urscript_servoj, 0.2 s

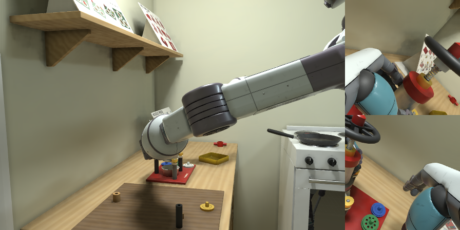R joints 82 65 -75 107 49 -45 41, 756 -314 195, 17 4 -98, 96 22 17, 119, tips 21 -14 152, 30 130 154, 6 130 154. L joints 89 26 -101 71 2 25 146, 785 -126 148, -35 -87 -34, -93 37 0, 42, tips 22 -25 153, 30 -88 154, 6 -89 154. Torso joints 520. Base. Camera 281 1089 457, 37 -92 -12, -93 -37 -1
servoj([1.4312, 1.1330, -1.3139, 1.8615, 0.8494, -0.7934, 0.7198]) # right
rq_move(0) # right
set_thumb([0.021, -0.014, 0.152]) # right
set_index([0.030, 0.130, 0.154]) # right
set_middle([0.006, 0.130, 0.154]) # right
servoj([1.5478, 0.4598, -1.7586, 1.2307, 0.0395, 0.4344, 2.5560]) # left
rq_move(164) # left
set_thumb([0.022, -0.025, 0.153]) # left
set_index([0.030, -0.088, 0.154]) # left
set_middle([0.006, -0.089, 0.154]) # left
set_torso([0.520])
set_base([0.000, 0.000, 0.0000])

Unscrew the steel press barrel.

servoj([1.4318, 1.1332, -1.3137, 1.8627, 0.8486, -0.7949, 0.7205]) # right
set_thumb([0.021, -0.013, 0.152]) # right
servoj([1.4850, 0.5197, -1.6747, 1.3791, 0.0676, 0.1881, 2.5119]) # left
rq_move(196) # left
set_thumb([0.025, -0.059, 0.144]) # left
set_index([0.029, -0.064, 0.147]) # left
set_middle([0.006, -0.077, 0.150]) # left
